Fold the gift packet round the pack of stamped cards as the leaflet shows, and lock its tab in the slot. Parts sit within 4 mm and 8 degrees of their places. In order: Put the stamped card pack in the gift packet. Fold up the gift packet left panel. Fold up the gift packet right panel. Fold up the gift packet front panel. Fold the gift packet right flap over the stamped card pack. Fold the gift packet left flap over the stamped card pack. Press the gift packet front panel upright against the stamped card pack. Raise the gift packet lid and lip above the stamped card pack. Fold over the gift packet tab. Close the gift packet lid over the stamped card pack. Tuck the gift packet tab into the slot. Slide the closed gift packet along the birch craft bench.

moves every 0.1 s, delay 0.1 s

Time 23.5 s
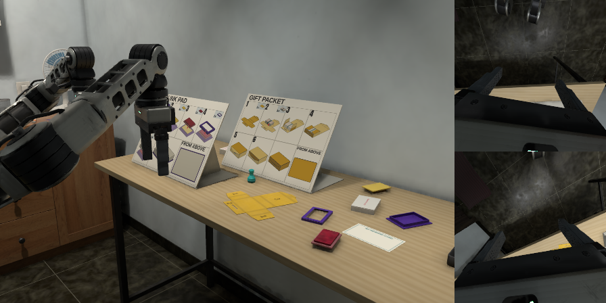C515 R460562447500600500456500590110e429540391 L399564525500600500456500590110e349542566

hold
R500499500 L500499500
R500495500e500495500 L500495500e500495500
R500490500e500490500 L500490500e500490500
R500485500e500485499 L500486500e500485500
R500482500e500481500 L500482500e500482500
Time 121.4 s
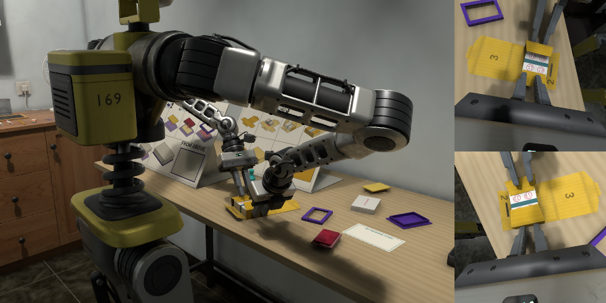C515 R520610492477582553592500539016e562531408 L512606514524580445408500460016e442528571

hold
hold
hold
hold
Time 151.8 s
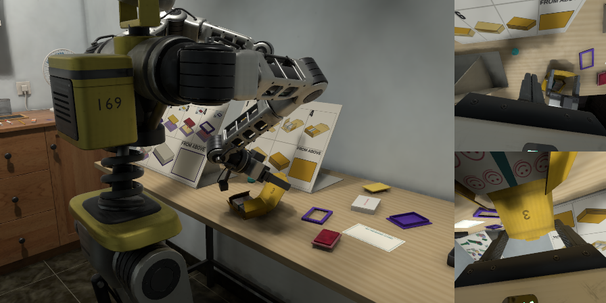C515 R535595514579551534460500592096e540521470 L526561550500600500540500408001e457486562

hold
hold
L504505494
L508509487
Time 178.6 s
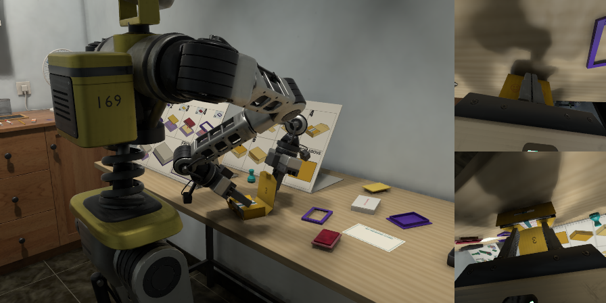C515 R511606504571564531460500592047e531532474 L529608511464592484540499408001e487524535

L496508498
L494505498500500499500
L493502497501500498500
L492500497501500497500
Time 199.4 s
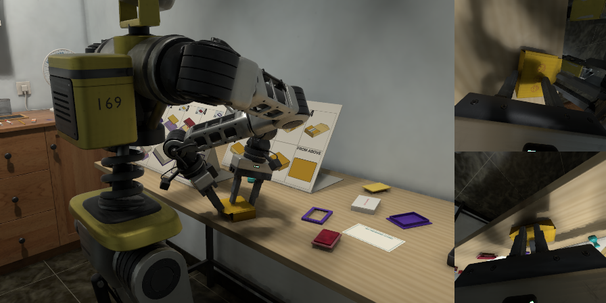C515 R493608496547586519464500593016e533535471 L508608502473596490411471466049e478519551

R500503500
R500503500499501501500
hold
R501501500500500500500
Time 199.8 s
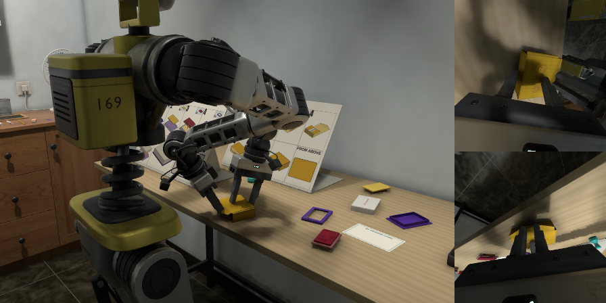C515 R493609496546587517464500593016e533536471 L508608502473596490411471466049e478519551

hold
hold
hold
R500501500
hold
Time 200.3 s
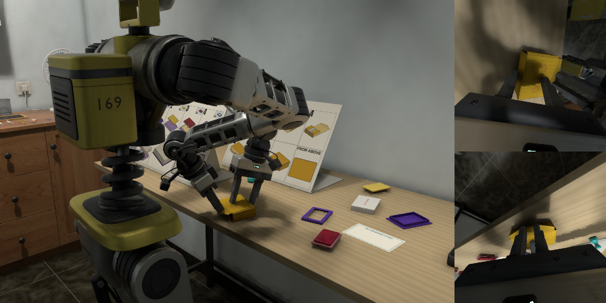C515 R493609496547587518464500593016e533536471 L508608502473596490411471466049e478519551

R499501499
R498501499
R498502499
hold
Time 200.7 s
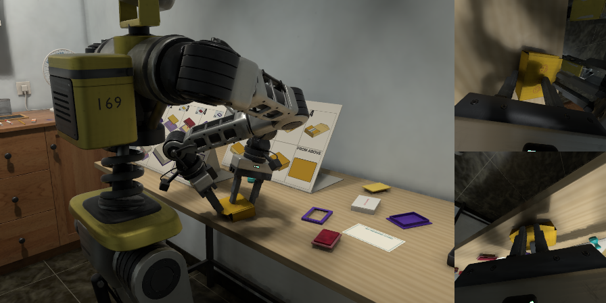C515 R492609496547587518464500593016e533536471 L508608502473596490411471466049e478519551

hold
hold
R500500500
R500499500
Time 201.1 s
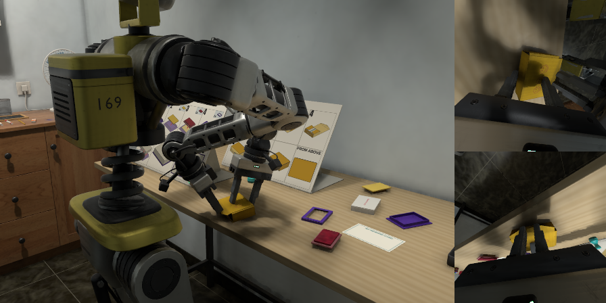C515 R492609496547587518464500593016e533536471 L508608502473596490411471466049e478519551

R501498500
R502497501
R502497501
R502497501
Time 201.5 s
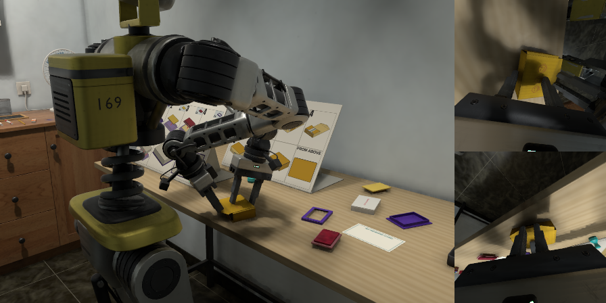C515 R493608496547587518464500593016e533536471 L508608502473596490411471466049e478519551

hold
R502498501
hold
hold
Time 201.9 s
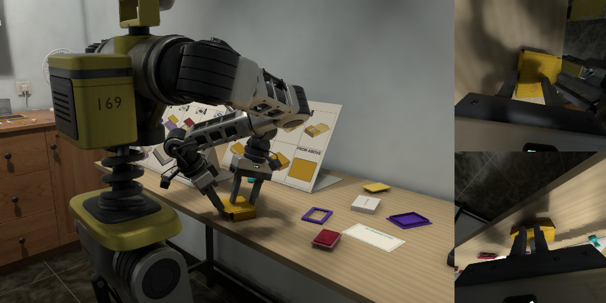C515 R493607496547587518464500593016e534535471 L508608502473596490411471466049e478519551

hold
L501499500499500501500
L503498501
L505498501
L505498502500500500496
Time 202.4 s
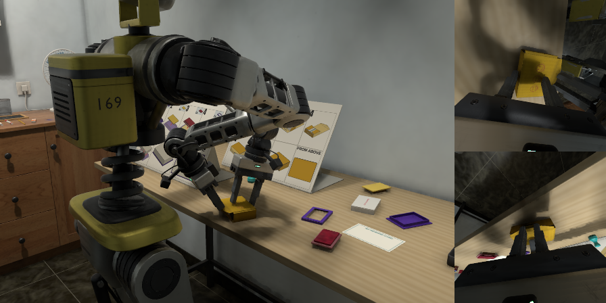C515 R493607496547587518464500593016e534535471 L509607502472595489411470466049e478519550

L505498502
L504499502500500500496
L504499501
L503500501500500500496
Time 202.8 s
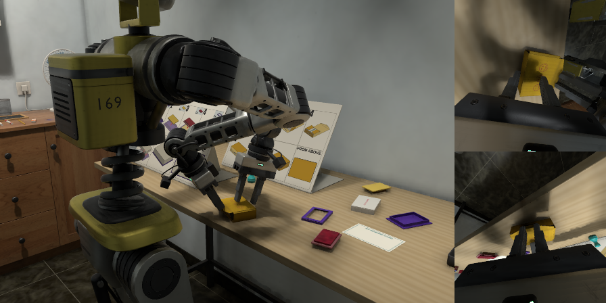C515 R493607496547587518464500593016e534535471 L511607503472595489411470466040e479519550

hold
L500500500500500500497
hold
L500500500500500500496
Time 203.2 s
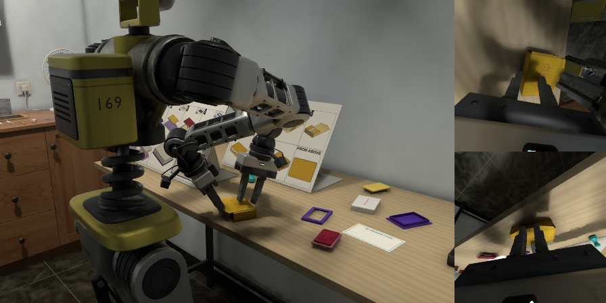C515 R493607496547587518464500593016e534535471 L511607503472595489411470466033e479519550

hold
L500501500500500500496
hold
hold
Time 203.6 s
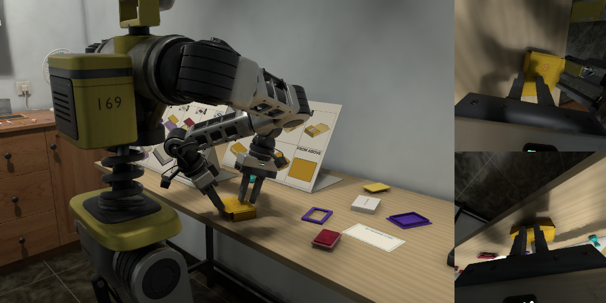C515 R493607496547587518464500593016e534535471 L511607503472595489411470466025e479519550

L500500500500500500496
hold
L500501500
hold
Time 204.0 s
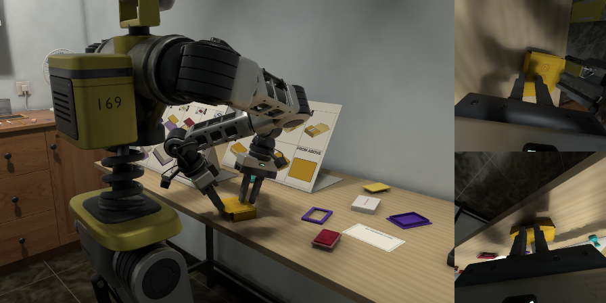C515 R493607496547587518464500593016e534535471 L511607503472595489411470466021e479520550

hold
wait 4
L500501500
L500502500
hold
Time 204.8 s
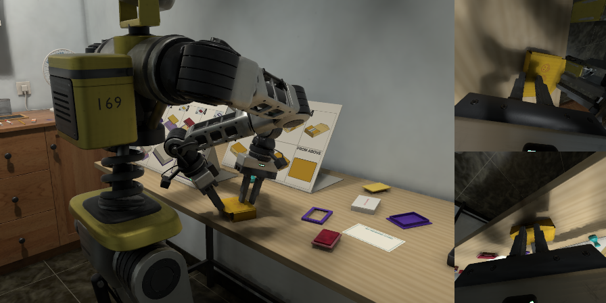C515 R493607496547587518464500593016e534535471 L511608503472595489411470466021e479520550

L500501500
L500501500
L500502500
hold
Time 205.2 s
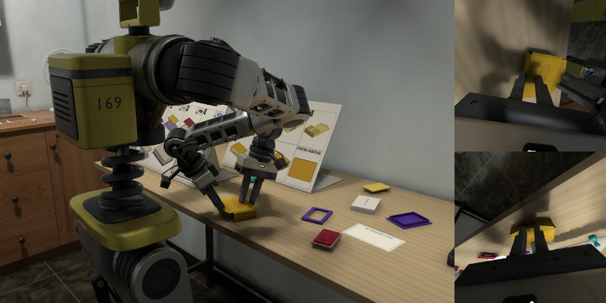C515 R493607496547587518464500593016e534535471 L511608503472595489411470466022e479520550

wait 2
R499499499
R499498499500499500500
R499497499
R499498499500499500500
